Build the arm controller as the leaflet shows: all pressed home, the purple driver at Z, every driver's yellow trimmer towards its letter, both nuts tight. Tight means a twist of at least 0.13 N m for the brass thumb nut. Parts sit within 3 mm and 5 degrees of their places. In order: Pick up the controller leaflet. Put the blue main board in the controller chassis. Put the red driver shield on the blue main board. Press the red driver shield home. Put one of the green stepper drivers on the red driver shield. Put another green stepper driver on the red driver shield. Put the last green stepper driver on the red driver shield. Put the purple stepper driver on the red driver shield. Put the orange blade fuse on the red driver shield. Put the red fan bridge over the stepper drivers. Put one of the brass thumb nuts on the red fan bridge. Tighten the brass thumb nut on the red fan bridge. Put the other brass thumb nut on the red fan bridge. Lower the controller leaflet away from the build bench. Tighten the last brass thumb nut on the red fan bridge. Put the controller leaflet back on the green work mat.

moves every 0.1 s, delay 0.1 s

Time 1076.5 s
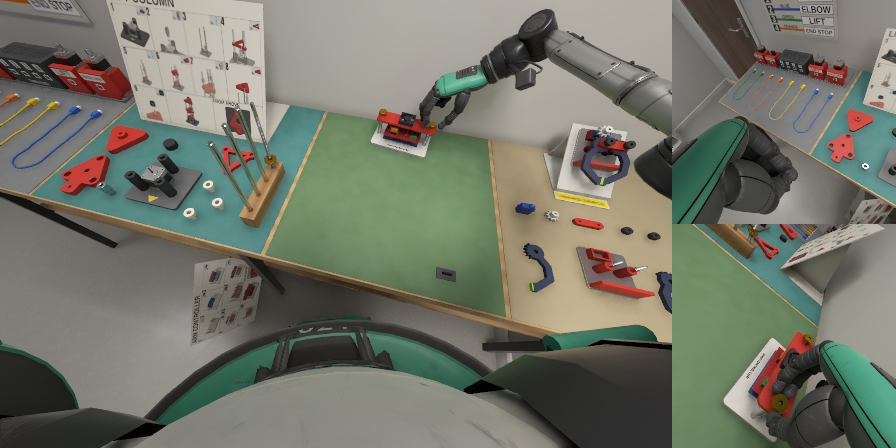C561 R564595379495600501403495525021t515529624i523564625m506565625r490540566l479539559e601540294 L336498293527596510567489427000t513451620i520449625m503452624r488453620l473448609e373517234 E494556

R500500500500515500500t501517495i499492498m499491497l501500497
R501500499500523500500r500500497
R500499499500529500500t501514496i499493498m500492497r500500497l501501498
R500499499500531500500t502513496m500491497l500500498
R500500500500532500500t504513496r500500497l500500498
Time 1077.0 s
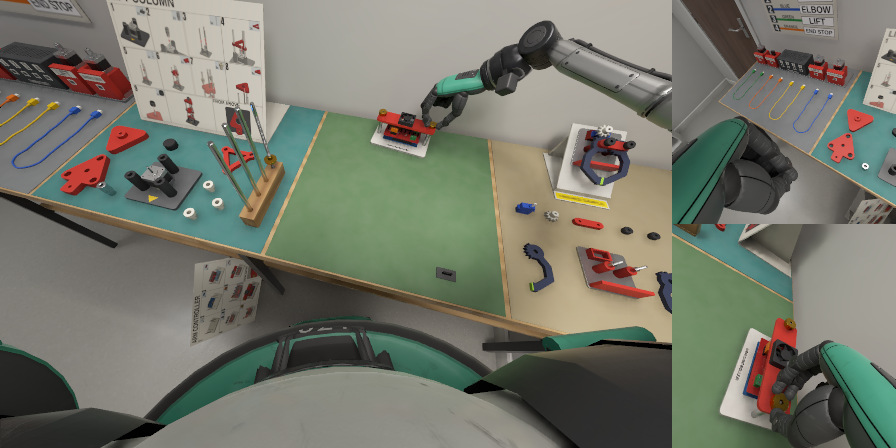C561 R564595379496600503423495564014t513534623i523561625m506564625r490540561l479540555e610539285 L336498293527596510567489427000t513451620i520449625m503452624r488453620l473448609e373517235 E494556

R500500500501532500500l500500498
R501500499501532500500r500501497l500501498
R501500499500532501500e505491495
R501501500499532500500t505513496r500501498l500501498
R501501500499533500500
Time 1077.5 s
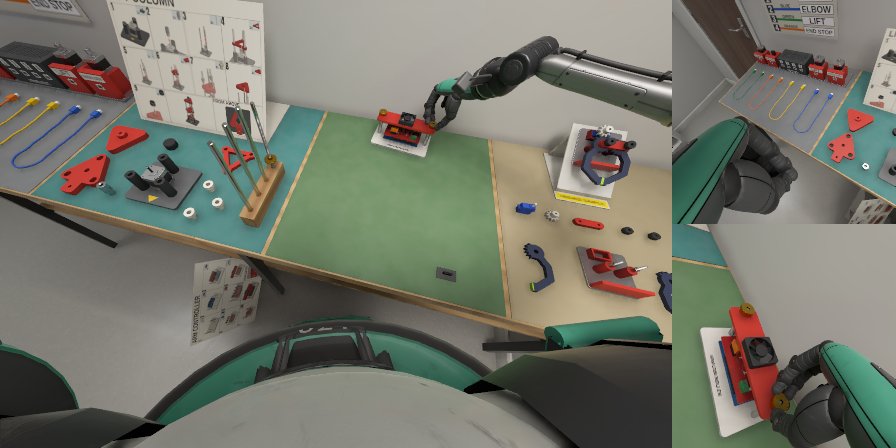C561 R564594379498600505472495596014t513534623i523561625m506564625r490541558l478541552e614534281 L336497293527596510567489427000t513451620i520449625m503452624r488453620l473448609e373516234 E494556

R501500500500532500500
R501500500501524500500t506513496i499493498m500490496r500501499l500501499
R502500500500516500500
R503500500500512500500
R502501499500511499500
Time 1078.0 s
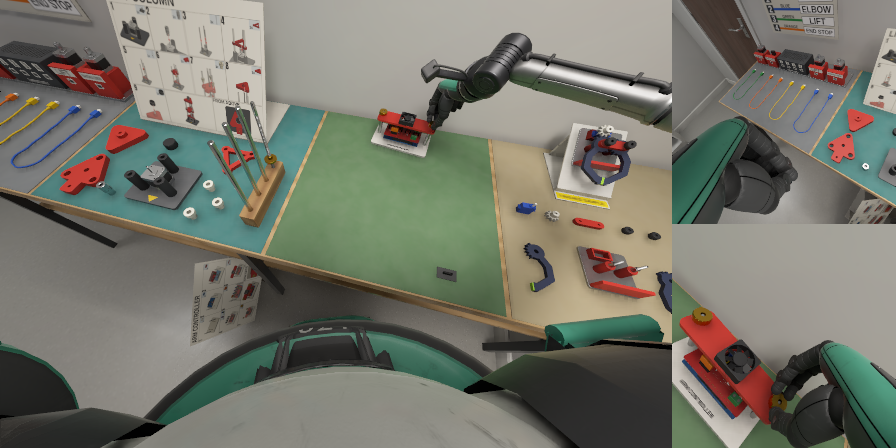C561 R564593379500600506512494599009t516537622i524560624m506561624r490542556l478542551e612535283 L336497293527596510567489427000t513451620i520449625m503452624r488453620l473448609e373516235 E494556

R500504499499510499500t501503499i499498499m500496498r500501500
R500505499498512500500t499502499l501499501
R500505499498520500500t500504499r500500501
R500505499499526500500
R500505499499522500500t502506498i499497499m500495498e486501514
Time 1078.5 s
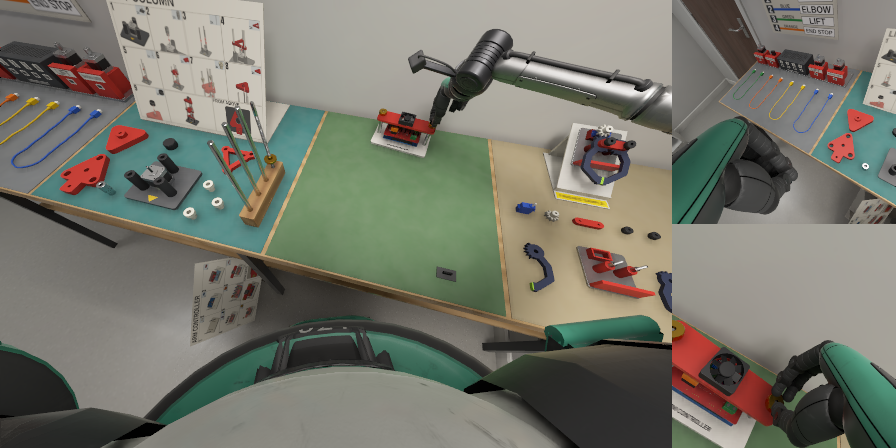C561 R564593379502600506542494590006t514540621i523559624m506561624r490542557l479541552e608536288 L336497293527596510567489427000t513451620i520449625m503452624r488453620l473448609e373516235 E494556

R500505500499515500500e489499511
R500505500499512500500t503507497i499496499m500494497r499501499
R500505499499511500500
R500505500498511500500
R500505500498510500500
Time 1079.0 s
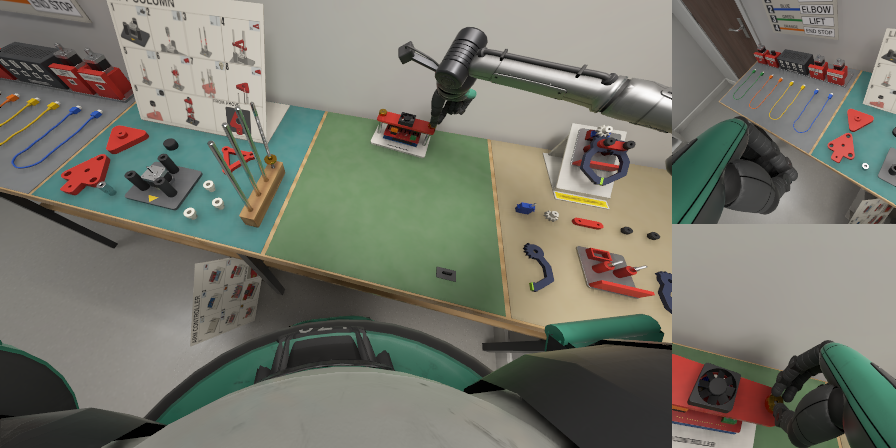C561 R564593380503600505563494578005t512539621i523558623m507561624r490543557l478541552e603536293 L336498293527596510567489427000t513451620i520449625m503452624r488453620l473448609e373517235 E494556

R500505499499510500500
R500505499499511500500m499495498r500500499l500501499
R500505499498511500500
R500505499498511500500
R500500500500496500500
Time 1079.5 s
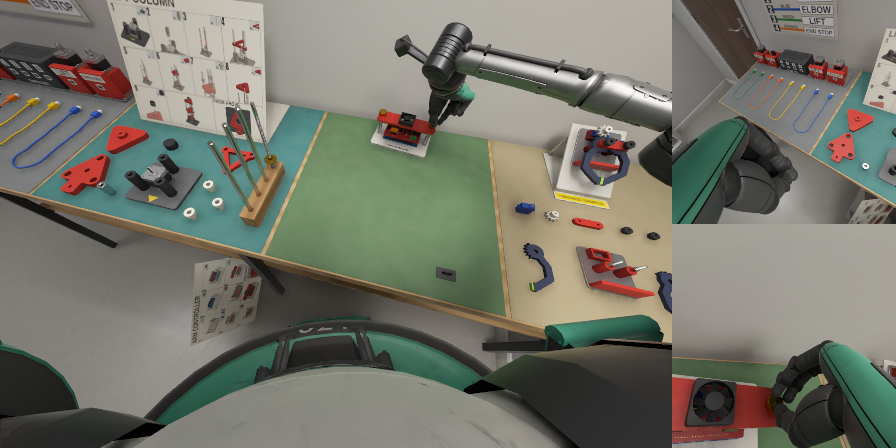C561 R564593380504600505577494564004t511540621i523558623m506560624r490543556l478542551e599537296 L336498293527596510567489427000t513451620i520449625m503452624r488453620l473448609e373517235 E494556

hold
hold
R500501501
hold
Rt504506498i500499500m500498499l500500501
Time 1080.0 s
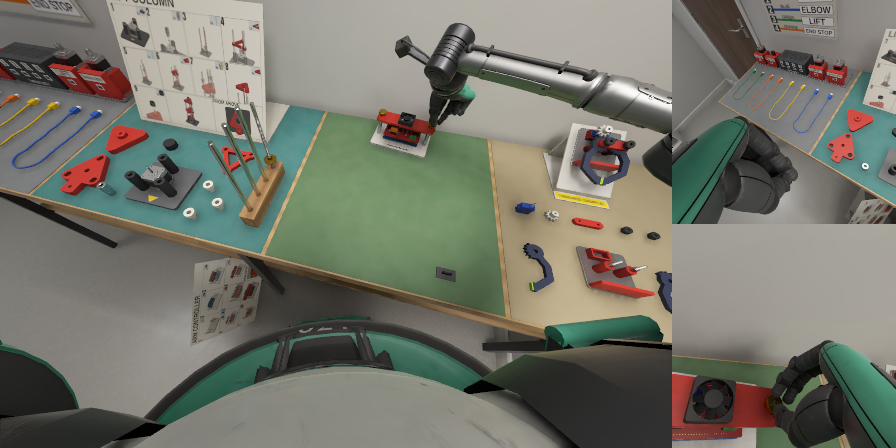C561 R564593380504600505572493569004t512539621i523558623m506558623r490543556l478542551e600537295 L336497293527596510567489427000t513451620i520449625m503452624r488453620l473448609e373517235 E494556

Rt504499501i500504501m500503501r500500503l500500502
Rt503489503i501510502m501509502r501497505l501497505
Rt503485503i501512502m501511502r500498508l501497507
Rt502483503
Rt502487501r500500504l500500504
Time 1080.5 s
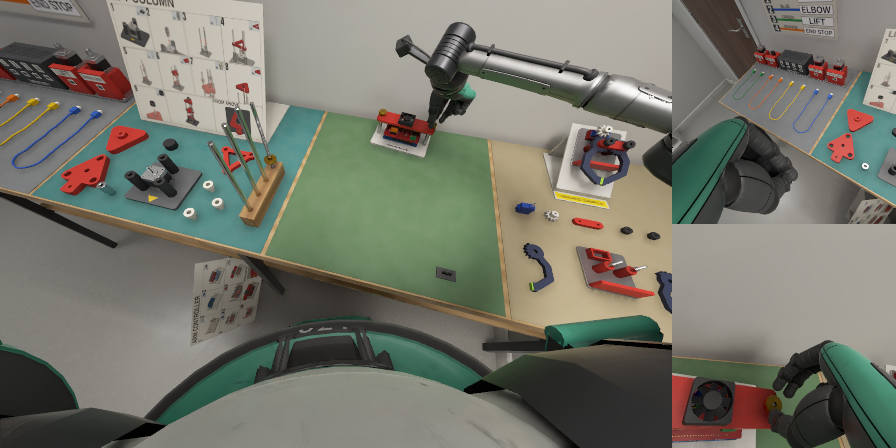C561 R564594380504600505572494569028t515526624i524569625m507569625r490541564l479539558e600537295 L336497293526596510567489427000t513451620i520449625m503452624r488453620l473448609e372517234 E494556

Rt500497500r500500502
R500499499t500501500
R500498499500495500500
R500497499499485500500
R500497499498473500500
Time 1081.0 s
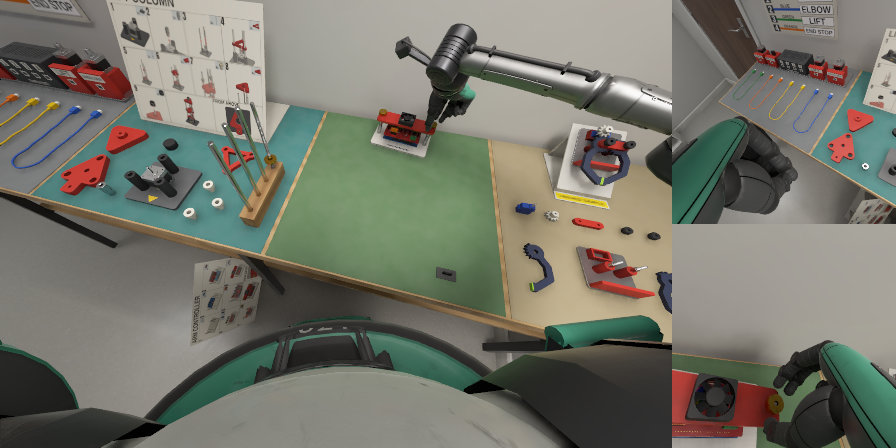C561 R564593379503600505564494576032t515523624i524570625m507570625r490541566l478539560e602537293 L336498293527596510567489427000t513451620i520449625m503452624r488453620l473448609e373517234 E494556

R500497499499461501500
R501497499499454501500e526492473
R501498499500451500500
R501499500501453501500
R502501500500458501500
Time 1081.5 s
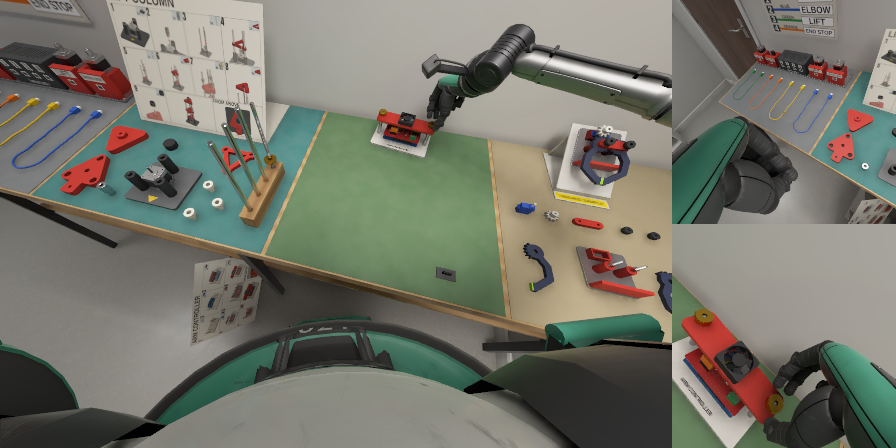C561 R564592379500600504488496599032t515523624i524570625m507570625r490541566l478539560e613535282 L336497293527596510567489427000t513451620i520449625m503452624r488453620l473448609e372517235 E494556

R502500501500462501500
R501500501501463501500
R501500501501463501500
R501501501500461501500
R500503501499457501500
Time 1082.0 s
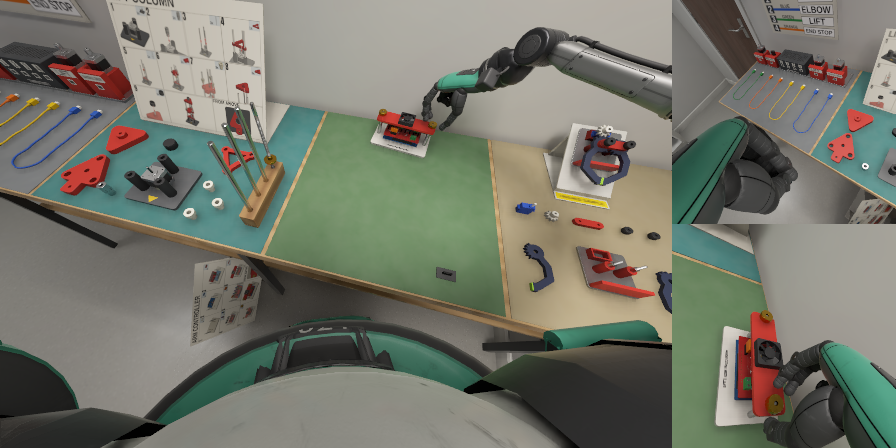C561 R564593379497600503426496567032t515523624i524570625m507570625r490541566l478539560e611538285 L336497293526596510567489427000t513451620i520449625m503452624r488453620l473448609e372517235 E494556

R499504500500457500500
R499505500501469500500
R500505500500483500500
hold
R500500499
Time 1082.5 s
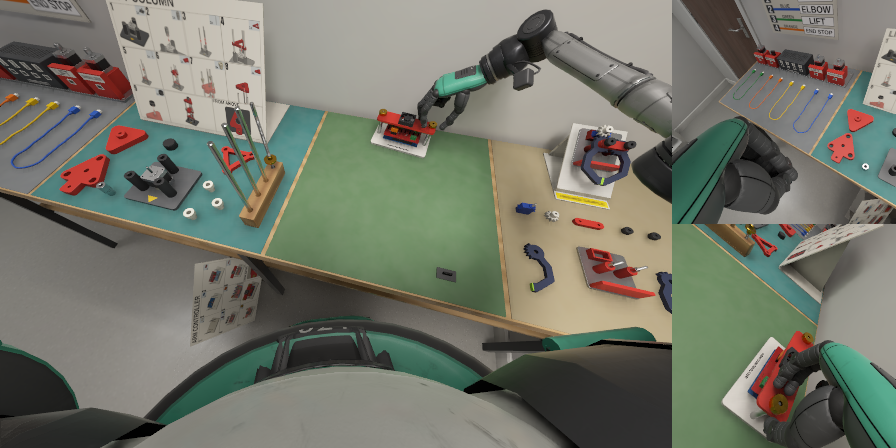C561 R564595379495600501403495525032t515523624i524570625m507570625r490541566l478539560e601541294 L336498293526596510567489427000t513451620i520449625m503452624r488453620l473448609e373517234 E494556

R500500499500500500500
Re501495500
R500500500
hold
hold
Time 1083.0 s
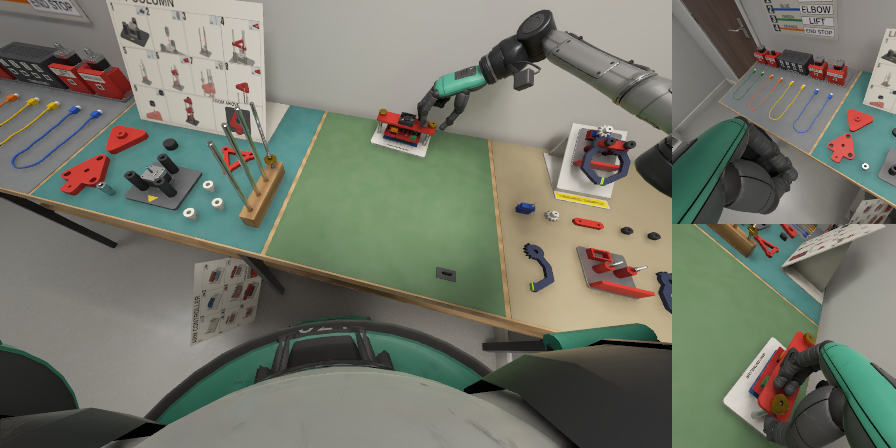C561 R564595379495600501403495525032t515523624i524570625m507570625r490541566l478539560e601540294 L336498293526596510567489427000t513451620i520449625m503452624r488453620l473448609e373517234 E494556

R500500501t500504500i500496500m500496500
Rt500510500i500490500m500490500
R500500501t500503500i500499500m500499500
R501499501500501500500t500509498i499496499m499496499r500500499l501500498
R501499500500507500500t499500500i500496500m500499500r500500501l501500500
R500499499500515500500t500506498i500495499m500495499r500500499l500500499
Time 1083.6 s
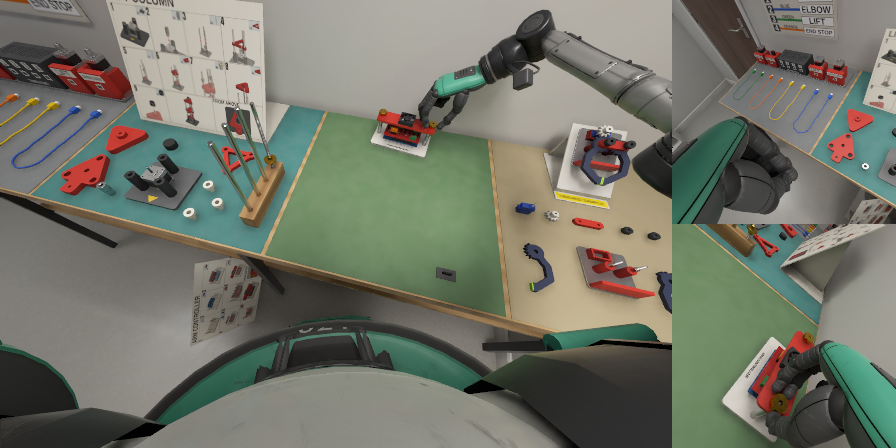C561 R564595380495600501404495527018t516531624i524563625m506564625r490541565l479539559e602540293 L336497293526596510567489427000t513451620i520449625m503452624r488453620l473448609e373517234 E494556

R500500499500523500500t501512496i499493498m500494498r500500497l500500498
R500500499500527500500t502518494i498492497m499492496
R500500499501522501500r500500497l501500497
R500499500501515501500t504516495m499492497r500500497
R500499501500512500500l501501498
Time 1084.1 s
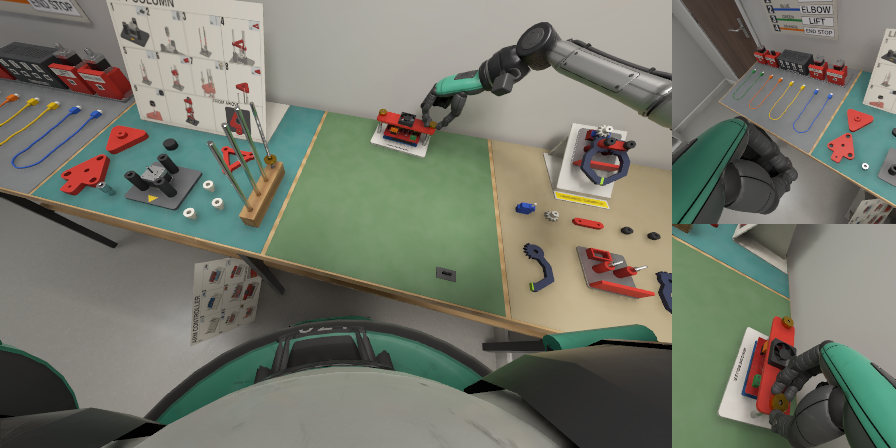C561 R564595380496600503422495562014t513533623i524560625m506562625r490540562l479539556e610538285 L336497293527596510567489427000t513451620i520449625m503452624r488453620l473448609e372517235 E494556

R500499501500511500500t506516495r500500497l500501498
R500499500500510500500m500492497l500500498
R500499500500512500500t507516495r500501497l500500498
R500500500500520500500
R500500500500528500500
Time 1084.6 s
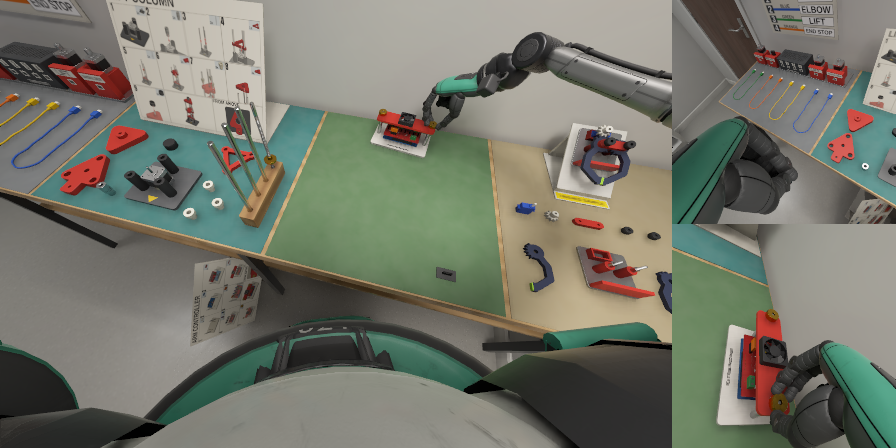C561 R564595380497600504438495578013t512532623i524561625m506561625r490541558l479540553e613537282 L336497293526596510567489427000t513451620i520449625m503452624r488453620l473448609e372517234 E494556

R499500500500531500500t508517495i498492497r500501499l500501499
R498500499499532500500
R498500499500532500500e497494505
R499500500500532499500t503515495i499492498m500494498r499501499l500501499
R499499500500532499500
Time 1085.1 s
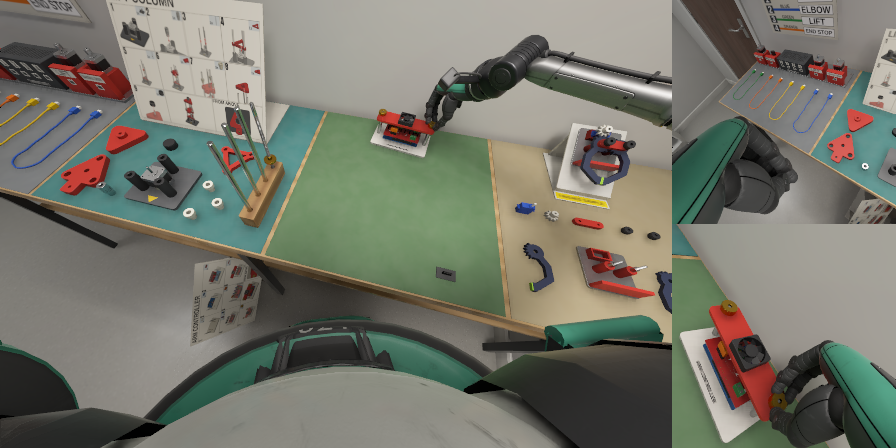C561 R564595380499600505491495599008t515536623i523559624m506558624r490542557l478541552e613534283 L336497293526596510567489427000t513449619i519454624m504453624r488453620l473448609e372517235 E494556

R499499501500533500500 Li500509496
R499500501500533500500i498492498m500493497
R499500501499532499500 Lt505491496
R500500501499532499500
R500500500499532499500 Lt505491496
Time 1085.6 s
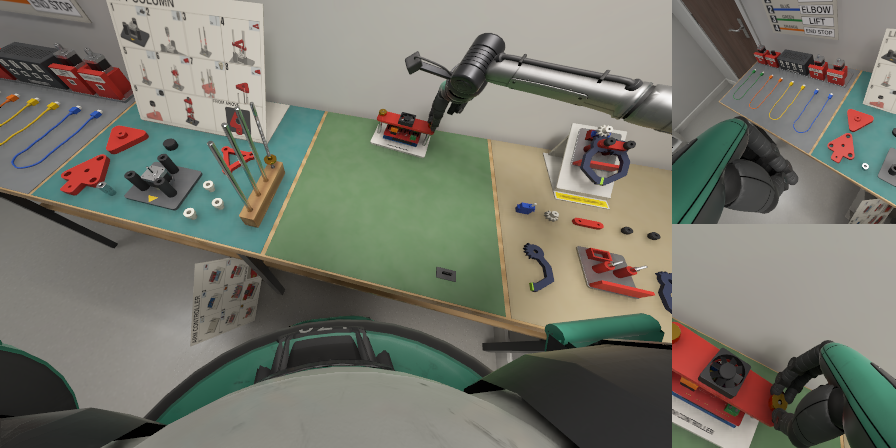C561 R564595380502600505548495587010t510535623i524559625m506559625r490543556l478542551e605536291 L336497293526596510567489427000t512448619i520454624m503452624r488453620l473448609e372517235 E494556

R499500500499533499500t510516495e475501521
R498500500499533500500
R498499500499532500500t512515495m500494497
R497499501499530500500
R497500502499524499500t513513496i498490496m500498499
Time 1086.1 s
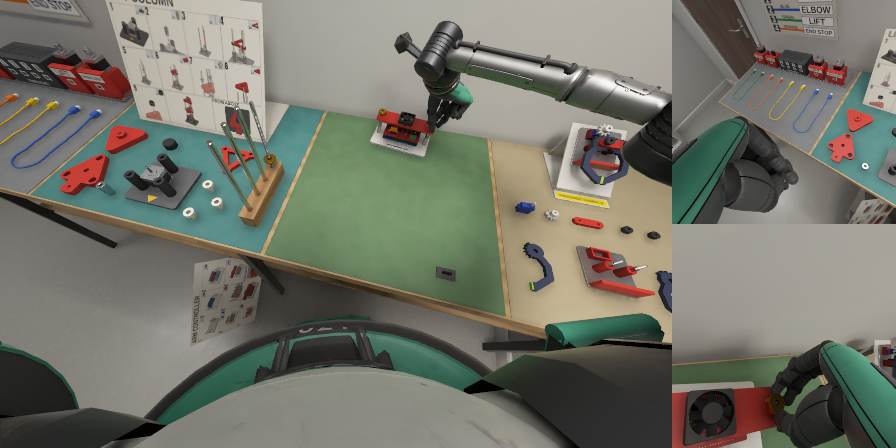C561 R564595380504600503589495545007t508536622i524561626m506555623r490543556l478542551e591538301 L336497293526596510567489427000t513447619i520454624m503451625r488453620l473448609e372516235 E494556

R497500501499515499500t508511497i498490497m500499500
R497500500499507500500t507512497i498488496m500498500
hold
hold
Rt508507498i498489497m500500501
